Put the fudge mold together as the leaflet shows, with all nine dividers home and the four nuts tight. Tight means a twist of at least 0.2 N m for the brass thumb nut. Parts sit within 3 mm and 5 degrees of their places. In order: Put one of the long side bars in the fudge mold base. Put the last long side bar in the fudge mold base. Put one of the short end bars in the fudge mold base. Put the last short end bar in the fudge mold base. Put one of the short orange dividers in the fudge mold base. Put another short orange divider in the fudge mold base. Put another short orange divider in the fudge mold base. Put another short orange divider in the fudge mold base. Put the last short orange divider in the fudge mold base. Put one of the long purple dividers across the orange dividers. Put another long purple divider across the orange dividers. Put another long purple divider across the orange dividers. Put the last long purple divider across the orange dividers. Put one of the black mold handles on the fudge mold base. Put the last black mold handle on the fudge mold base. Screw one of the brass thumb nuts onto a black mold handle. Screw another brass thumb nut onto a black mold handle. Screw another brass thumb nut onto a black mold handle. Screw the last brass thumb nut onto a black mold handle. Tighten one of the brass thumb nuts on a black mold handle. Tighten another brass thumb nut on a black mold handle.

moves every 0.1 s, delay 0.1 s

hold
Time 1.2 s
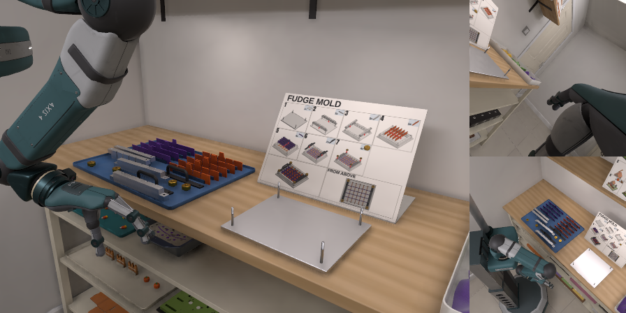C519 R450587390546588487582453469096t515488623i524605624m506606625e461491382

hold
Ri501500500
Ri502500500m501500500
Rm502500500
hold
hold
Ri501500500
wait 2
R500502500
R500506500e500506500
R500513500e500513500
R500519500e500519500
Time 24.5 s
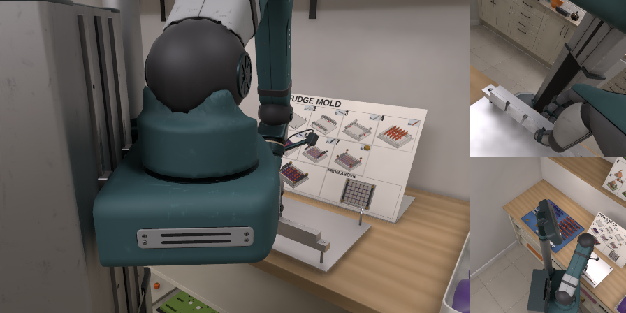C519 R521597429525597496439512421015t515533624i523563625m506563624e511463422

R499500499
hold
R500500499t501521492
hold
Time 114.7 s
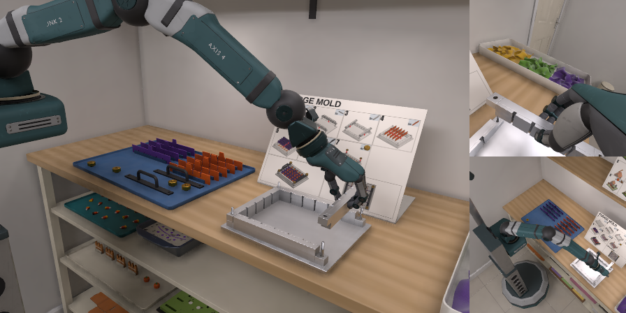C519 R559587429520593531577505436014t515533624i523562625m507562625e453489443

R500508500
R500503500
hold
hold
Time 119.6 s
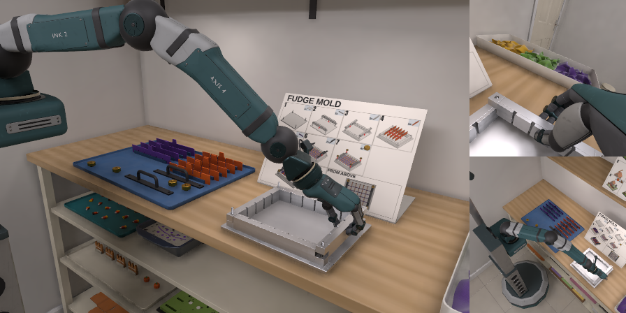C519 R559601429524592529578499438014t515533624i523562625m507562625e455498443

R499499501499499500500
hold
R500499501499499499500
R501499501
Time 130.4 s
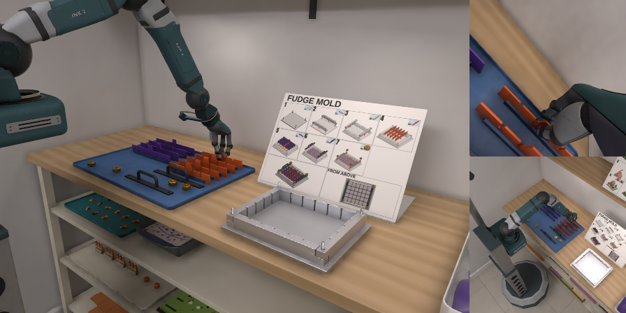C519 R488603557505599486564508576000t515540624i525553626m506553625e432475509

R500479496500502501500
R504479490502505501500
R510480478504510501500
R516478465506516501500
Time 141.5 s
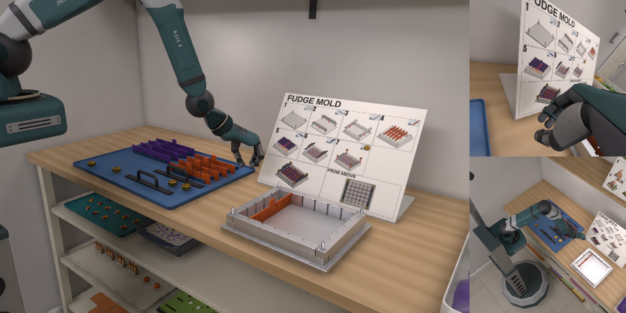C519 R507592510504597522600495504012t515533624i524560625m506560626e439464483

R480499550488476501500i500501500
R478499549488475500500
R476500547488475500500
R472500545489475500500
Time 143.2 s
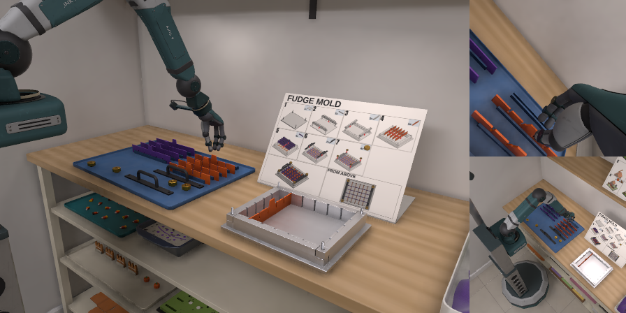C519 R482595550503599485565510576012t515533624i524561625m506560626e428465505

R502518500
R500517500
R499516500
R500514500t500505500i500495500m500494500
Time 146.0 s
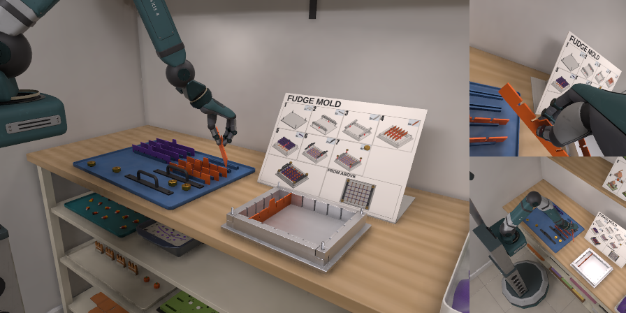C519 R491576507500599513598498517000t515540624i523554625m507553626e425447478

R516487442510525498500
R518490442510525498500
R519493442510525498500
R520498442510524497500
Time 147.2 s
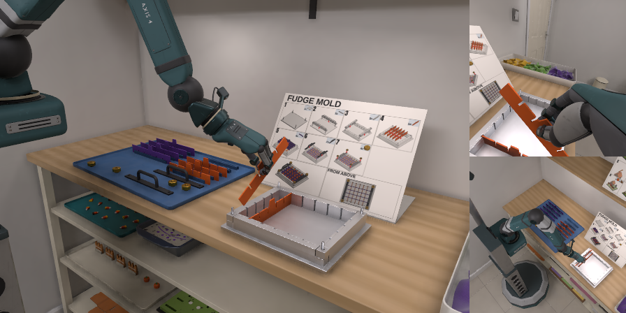C519 R517575444539584538570499429000t515540624i523554625m505553625e435454450

R506511485502505498500
R502508494
hold
hold
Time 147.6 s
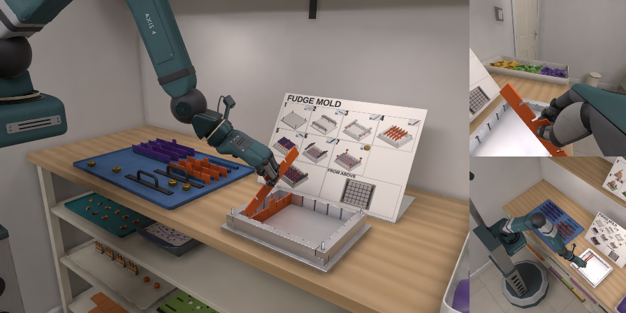C519 R519578441542582538567500426000t515540624i523554625m505553625e437457448

hold
R500509500497498497500
R500517501494496493500
R503520505495496494500t500511497i500496499
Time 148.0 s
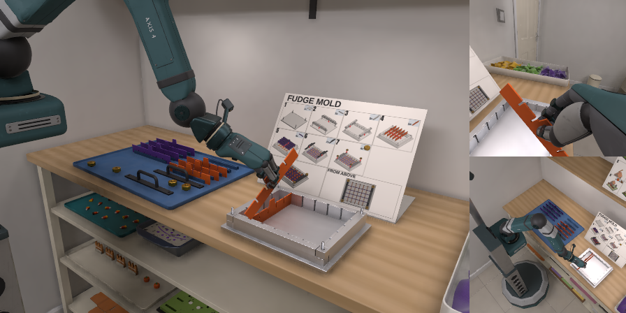C519 R519581440545582535569493428000t515540624i523554625m505553625e440461447

R506517508
R509513511500498499500
R511511512500498500500
R511511512500497500500
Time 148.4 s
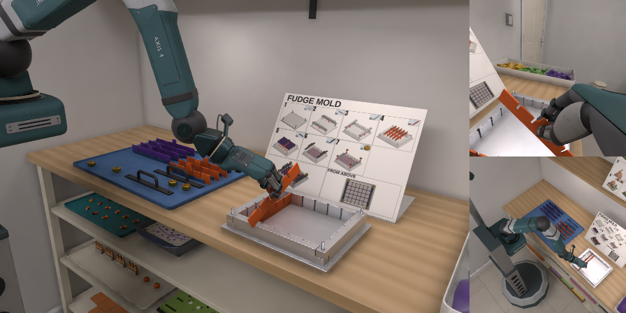C519 R522587444545582536572491431000t514541624i524554625m505552625e444467448

R510511513500497500500t500511496i499494498
R508512512
R507513510500498499500
R506514509500498499500
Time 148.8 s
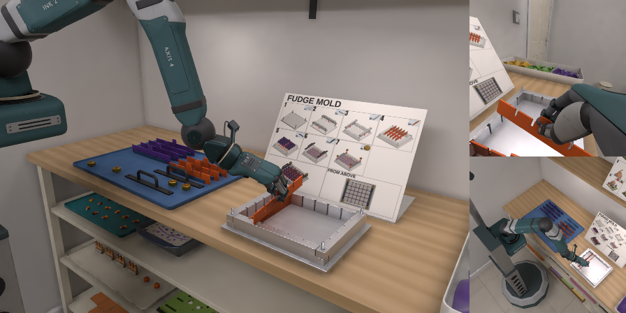C519 R526592449544582537574491433000t514543623i524553625m505550624e447472450

R505513508
R503508505
R501503502500499500500
R502497502499499502500t501510496i498494498m501496499
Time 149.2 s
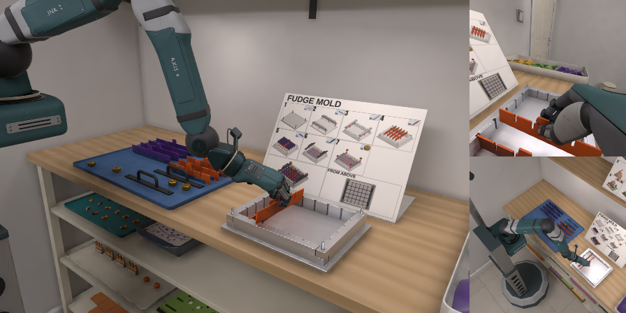C519 R527596451544582538575490434000t514542624i524553625m505551624e449476451

R503493503498497503500
R505495505496496505500
R506498506496495506500
R505500505497496505500
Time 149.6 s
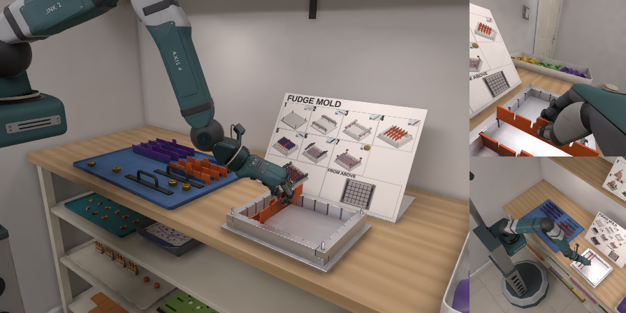C519 R529595453536586536579493439000t515540624i524554626m507552626e448473452

hold
hold
hold
R500500499501501501500
R501499499502501503500
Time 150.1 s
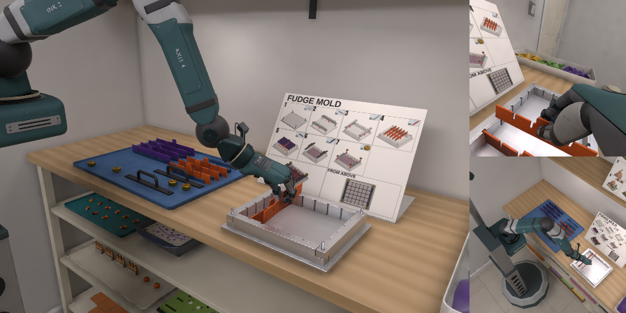C519 R529595453534587536580494440000t515540624i524553626m507552626e448473453

R502499498503502506500
R503499497504503508500
R503499497503503507500
R502499497502502505500
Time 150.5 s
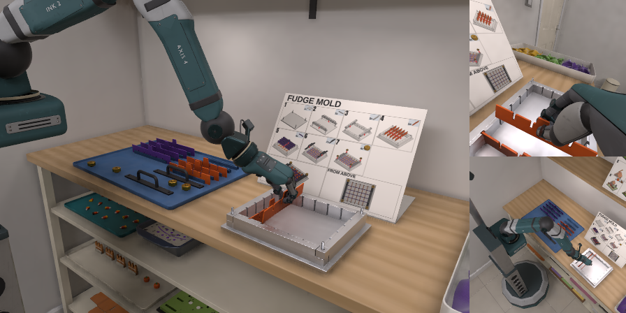C519 R530595453527588539578503437000t515540624i524553626m507552626e448472452

hold
hold
hold
R501502500501501501500
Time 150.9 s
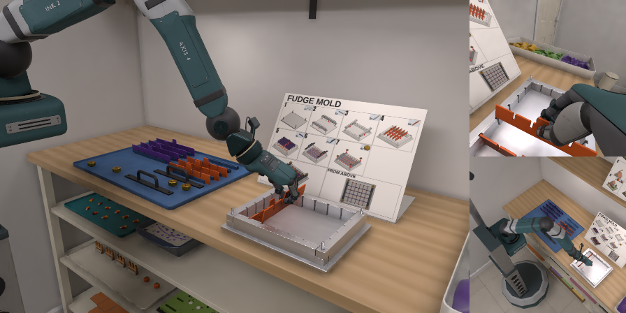C519 R530594452525589539577506436000t515540624i524553626m507552626e448472452

R501504500501501503500
R500506500
R500507500
R499505500
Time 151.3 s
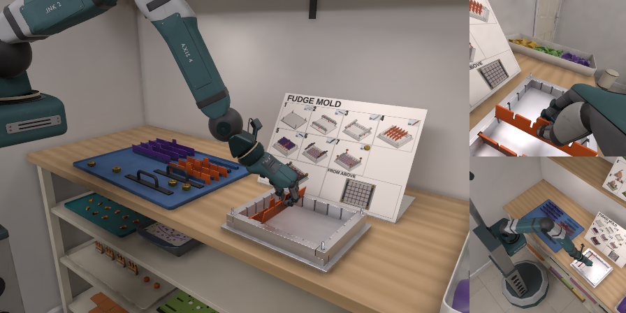C519 R530597452523589540576509436000t515540624i524553626m507552626e448474452

hold
hold
hold
hold
R499502501499498498500
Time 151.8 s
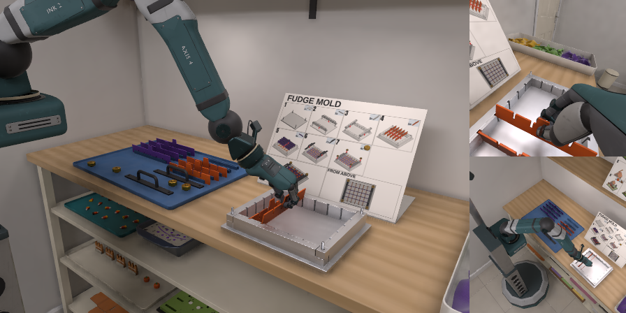C519 R530597452523589540576509436000t515540624i524553626m507553626e449474452

R498504502497497497500
R497507503497496497500
R498508502498497498500t502513496m499493497
R499509502
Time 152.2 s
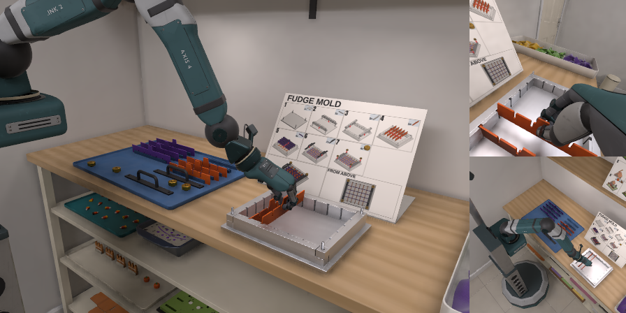C519 R529600453525589537579504439000t515540624i524553626m507552626e449476452

R500509501
R500508501500500499500
R500506501
R500503500
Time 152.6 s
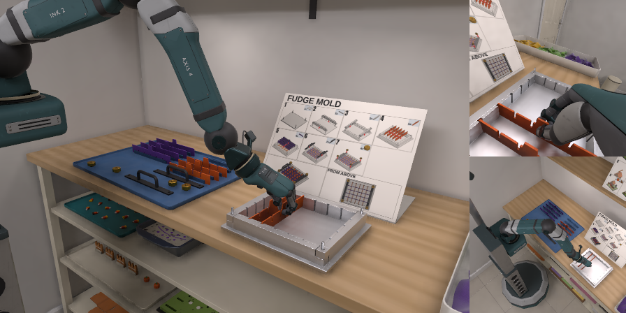C519 R529603453526589537579503439000t515540625i524553626m507552626e451479452

R500501500
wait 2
Rt501507498i499497499m499497498
Rt500501500i500500501m500499500
Rt500498500i500502500m500502500
Rt500496500i500504500m500504500
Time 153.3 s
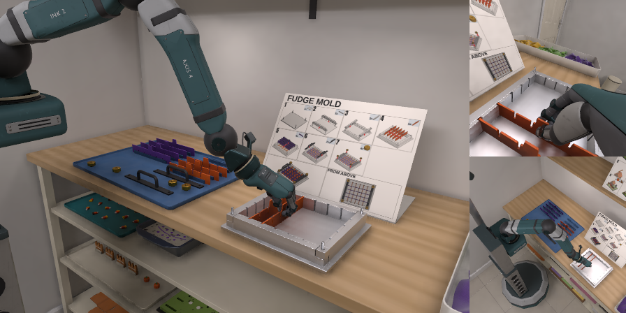C519 R529603453526589537579503439000t515538625i524554627m507553626e451479452

Rt500494499i501509500m500508499
Ri500506499
Rt500498500i500503500m500504500
Ri499499499
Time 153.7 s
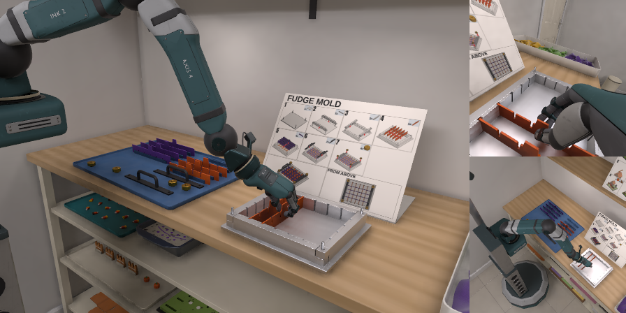C519 R529603453526589537579503439012t515533624i524561626m507560625e451479452

Rt500501500i500499500m499499500
hold
R500496500
R500491500
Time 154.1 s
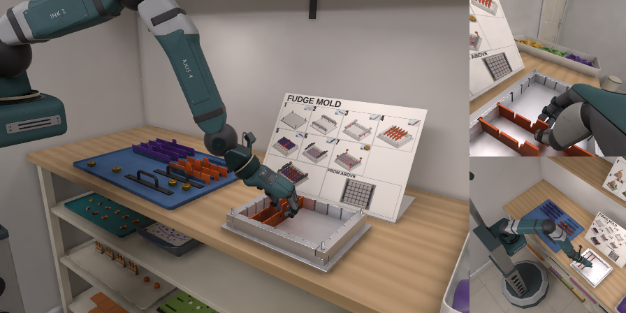C519 R529603453526589537579503439011t515534624i524560625m506560625e451479452

R500484500
R499478500
R500479500
R500489501
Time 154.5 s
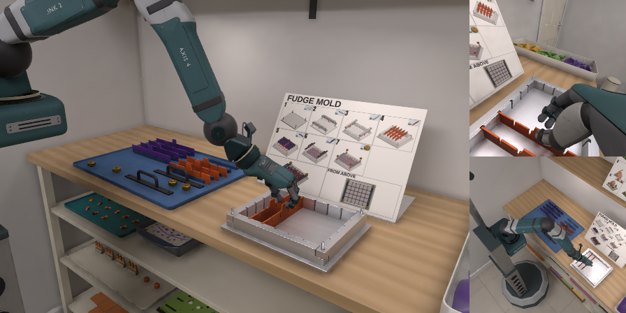C519 R529595453526589537579503439011t515534624i524560625m506560625e448472453

hold
hold
R500500500
R498497504499498501500
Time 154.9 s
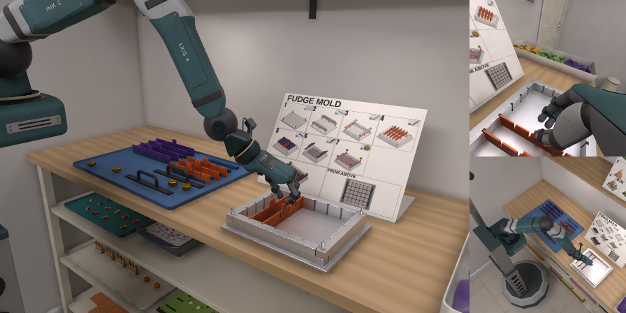C519 R529594453526589537579503439011t515534624i524560625m506560625e447472453

R494493510498496501500
R488492522495491501500
R480494536493485502500
R476496546491481503500
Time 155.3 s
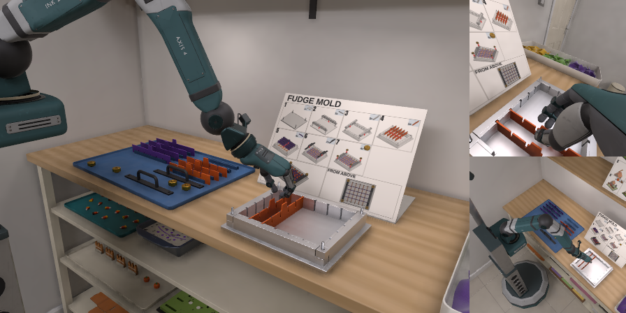C519 R524592462519592534586501450011t515534624i524560625m506560625e445467457

R474499548491480504500
R474500548491479503500
R473500550491479503500
R473500551491478502500m500501500
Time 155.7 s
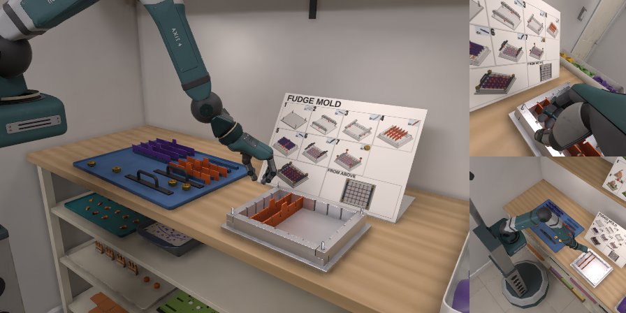C519 R513592481506597525597499477011t515534624i524560625m506560625e442463467

R474501551491477502500
R474501550491477502500
R473500550491477501500
R472499550491476501500t500499500i500501500
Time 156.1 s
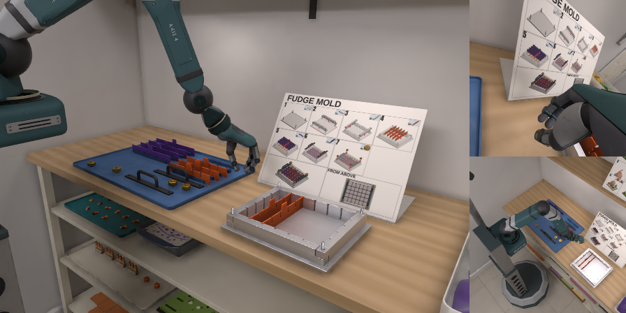C519 R502592500498599512599500510011t515534624i524560625m506561625e438460478

R472500551491476500500
R472501551492476500500
R472501551492476500500
R472501550492476500500
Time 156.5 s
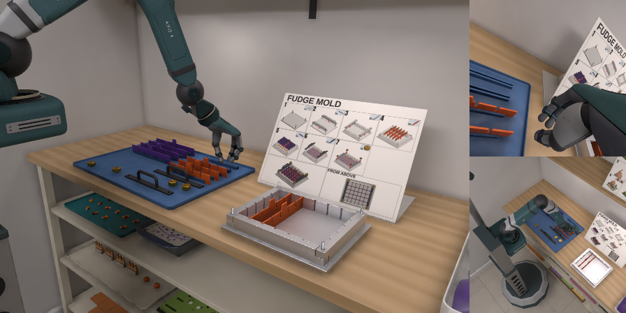C519 R490592520497600497590504544013t515533624i524560625m506561625e433459489

R473500548492476499500
R473501545493478499500
R474502541494480499500
R478505532495484499500
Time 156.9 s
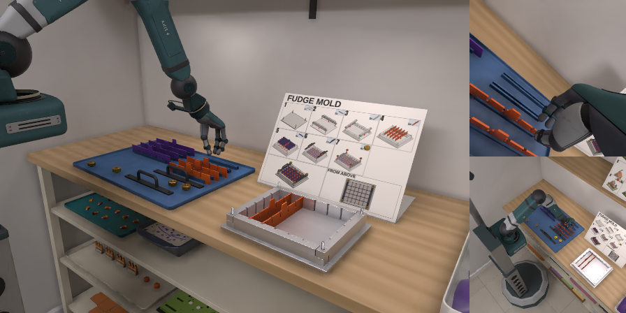C519 R480593537502599486571509570013t515533624i524561625m506561625e428459499

R486507520497490499500
R493507510499496500500
hold
hold
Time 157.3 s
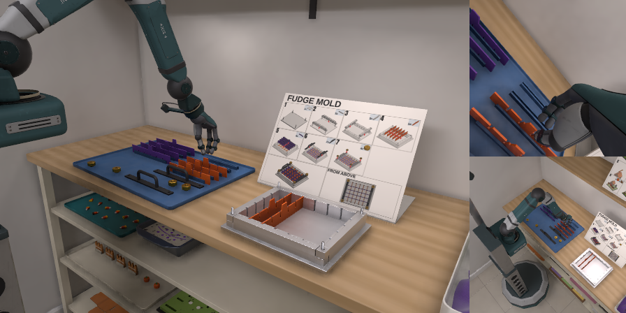C519 R476595542504599483565510576013t515533624i524561625m506561625e427461502

hold
hold
R499507500
R498514501
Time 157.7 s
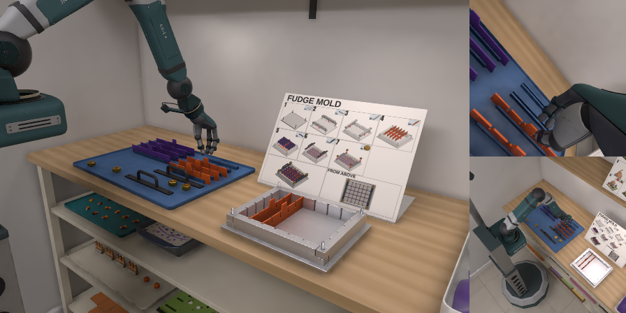C519 R476596542503599484565510575013t515533624i524561625m506561625e427462503

R498517501
R499515501
R500515500
R500514500t500505500i500495500m500495500
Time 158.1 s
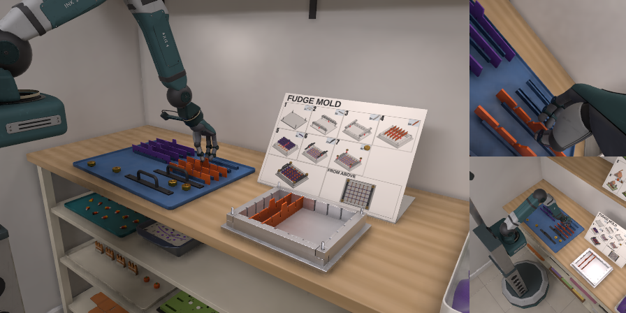C519 R475603543503599484565510576013t515533624i524561625m506561625e430467505

R500509500
R500504500i500494500m500495500
Rt500505500i500494500m500495500
R501499500t500504500i500494500m500495500
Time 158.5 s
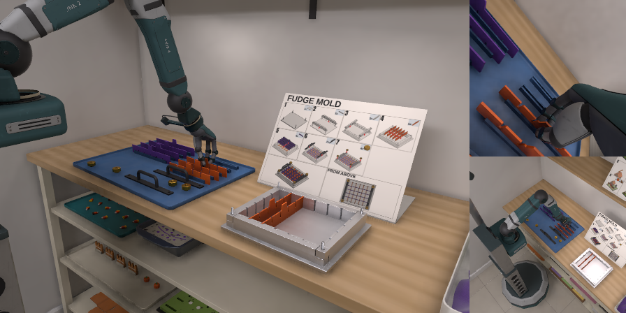C519 R475605542503599484565510576002t515538624i524555626m506555626e431469506

Rt500501500i499498500m500497500
R500499500t501505498i499497498m500498498
Rt501510496i498495497m500497497
Rt502514495i498494497m500496497
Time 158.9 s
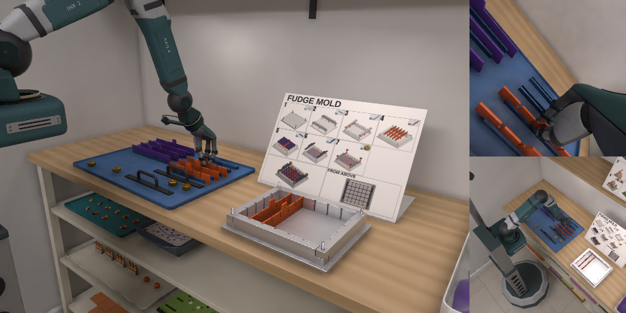C519 R476605543503599484565510576000t515539624i524553626m506553625e431469506

R500499500t501512495
R500495500t501512496i498493498m499494498
R500489499i499492497
R499483499t501511496m499494497
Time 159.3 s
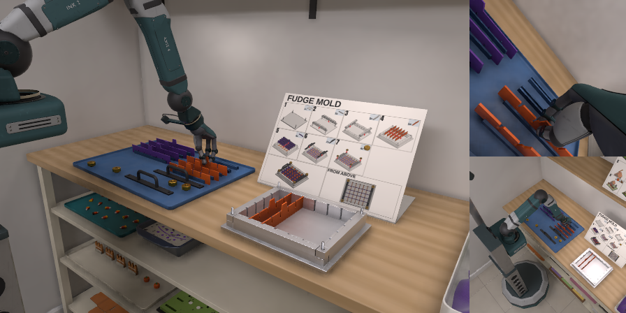C519 R476603543504599484565510576000t515540624i524553626m506553625e430467505

R499479498
R502479493501503500500
R507479484503508500500
R512477470505515501500
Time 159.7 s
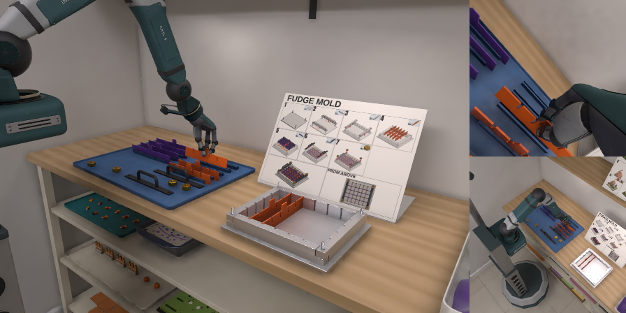C519 R476594539503599486568509572000t515540624i524552625m506553625e427460501

R517475457507521502500
R519475450508524501500
R519477448509525501500
R519478448509525500500
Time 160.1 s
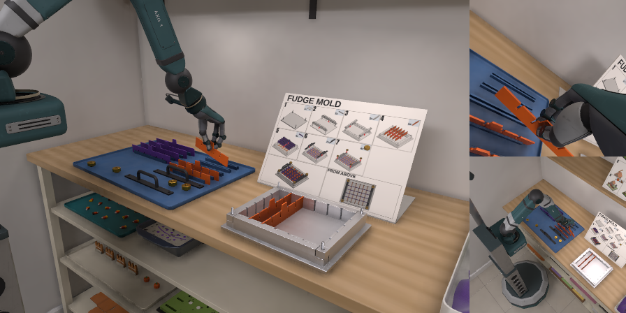C519 R483584521498600498588503547000t515540624i524552625m506553625e426451488

R520479447509525500500
R521481446509525500500
R522483444509525499500
R523486443509525499500
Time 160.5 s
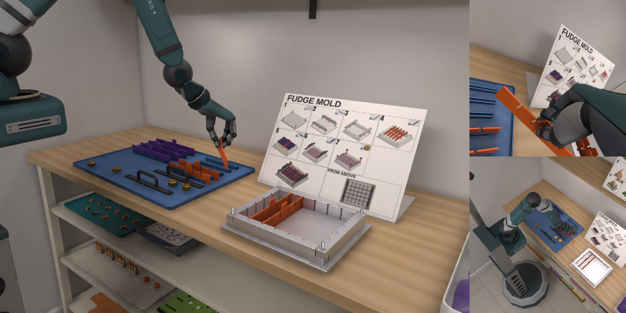C519 R491576501500599512599499513000t515540624i524552625m506553625e425446476

R524489442509525498500
R524493442509525498500
R525496443509524497500
R526499445509523497500
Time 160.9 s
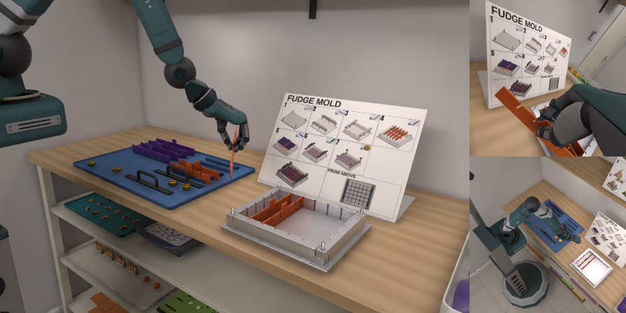C519 R502572479509596525597497477000t515540624i524552625m506553625e426446465

R526501446509522497500
R528502446509521496500
R529504446509521496500
R528506448509520496500
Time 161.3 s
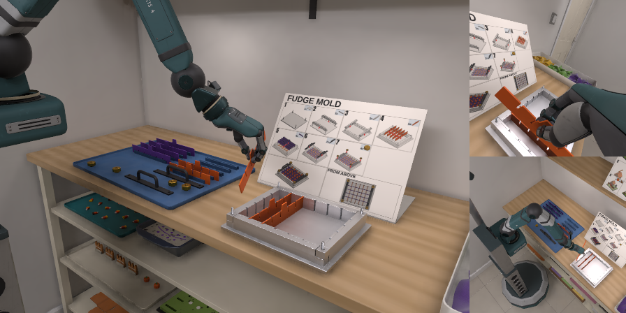C519 R513573458522592533585498448000t515540624i524552625m506553625e431450456

R526508451508518495500
R524508455507516495500
R522508460506514496500
R515509472504509497500
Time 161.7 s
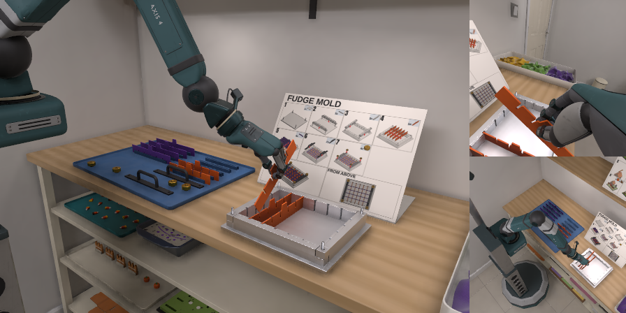C519 R524575440536586536571501429000t515539624i524552625m506553625e437457448

R507510484502505498500
R502507493
hold
hold
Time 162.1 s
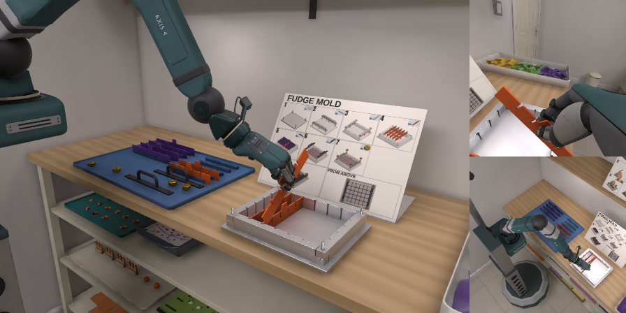C519 R526578436539585536568501426000t515539624i524552625m506553625e439460446

hold
R497505497502503496500
R494510494504506493500
R496514496504505494500
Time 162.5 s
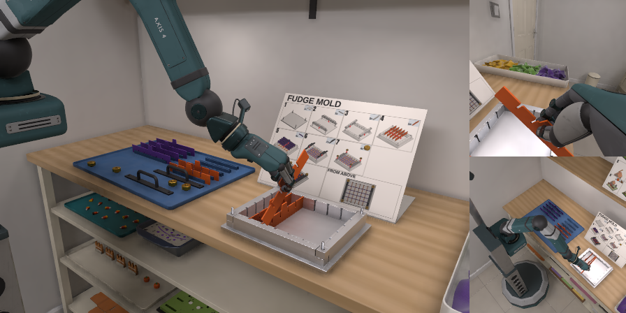C519 R525580435544582537564499423000t515539624i524552625m506553625e440462445

R502515501503503496500
R506514506501500498500
R508511509500498499500
R509509511500498500500
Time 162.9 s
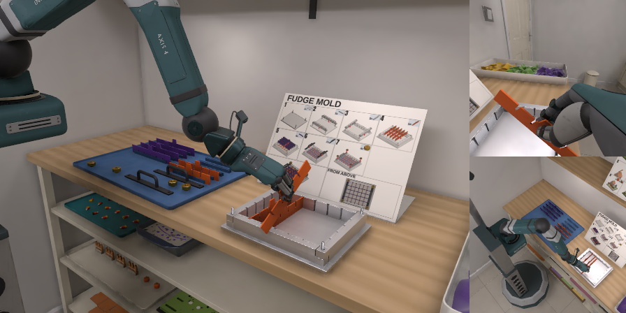C519 R527586437548579538564499423000t515539624i524552625m506553624e444467445

R511508512500498500500
R511510512500498500500
R510510512500498499500
R508512511500498499500
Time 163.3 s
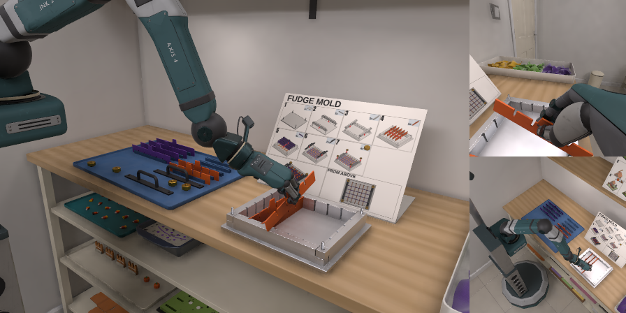C519 R532590441546579540566499425000t515542623i524550624m506551624e447472447

R507513510500498500500
R506514508
R505513506500499500500t502509497m500497499
R503508504
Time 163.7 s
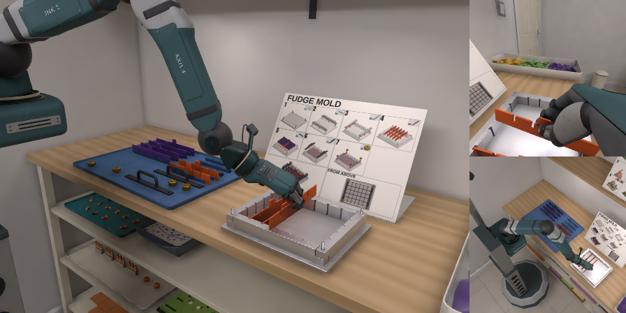C519 R534595445545579541568499426000t515542623i524551625m506552624e450477448

hold
R501497502499499501500
R503494503498497503500
R505494504496495505500
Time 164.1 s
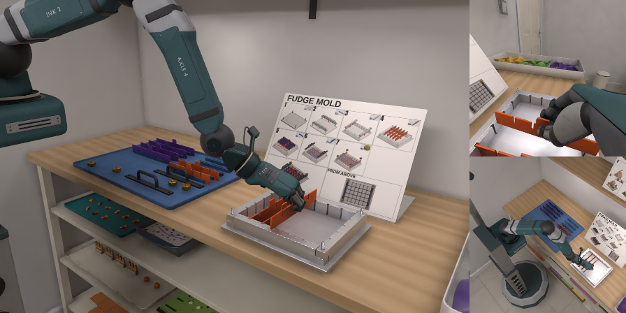C519 R535595446543581541569499428000t515540624i524552625m506553625e449477449

R506498505496494506500
R504500504497496505500
hold
hold
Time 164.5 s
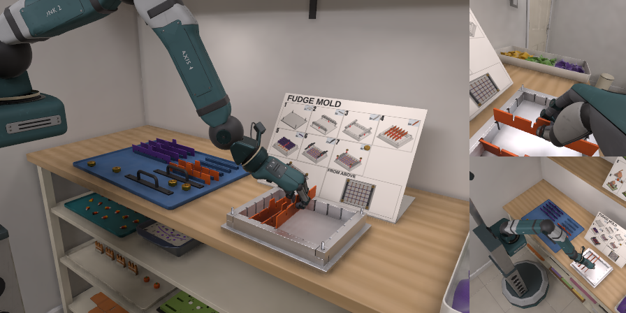C519 R536595447535585539573501432000t515540624i525552625m506553625e449476450

hold
R500500500501500501500
R501500500501501503500
R502499500502501506500
R503499500503502508500
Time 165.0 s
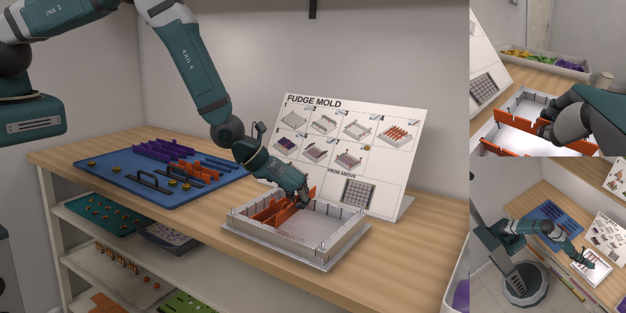C519 R536595447533586540573504431000t515540624i525552625m506553625e449476450

R502500500503502506500
R501502500502501504500
hold
R500500499500500501500
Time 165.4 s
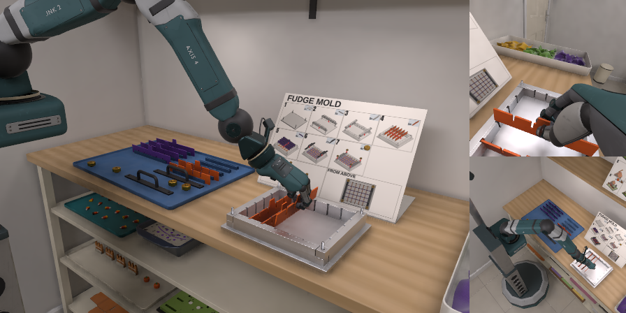C519 R537595447527587542570512430000t515540624i525552625m506553625e449476450

hold
hold
R501503500
R501506500
